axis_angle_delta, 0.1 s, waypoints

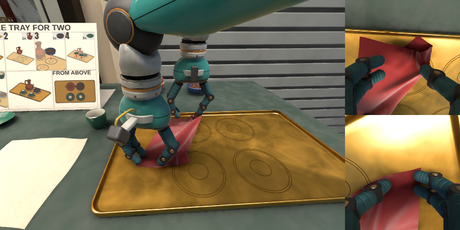R 386 118 21, 0 1 -100, 4 100 1, 31, tips 0 -25 146, 12 24 147, -12 24 147. L 549 62 49, 0 0 -100, 30 -95 0, 49, tips 0 33 145, 12 -33 147, -12 -33 147. Base. Head 14 32. Camera 194 21 257, 82 20 -53, 24 -97 0

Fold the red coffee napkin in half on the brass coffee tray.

right position: 0.0 0.0 -0.4; rotation: -0.40 0.91 0.12 0.1; gripper: 3.6; thumb: 0.0 -0.3 0.1; index: 0.0 0.1 0.0; middle: 0.0 0.3 0.1
left position: 0.0 -0.1 0.0; rotation: -0.01 -0.04 1.00 1.5; gripper: 4.5; thumb: 0.0 -0.3 0.0; index: 0.0 0.3 -0.1; middle: 0.0 0.4 -0.1
base: 0.0 0.0 0.0
head: 0.4 0.2
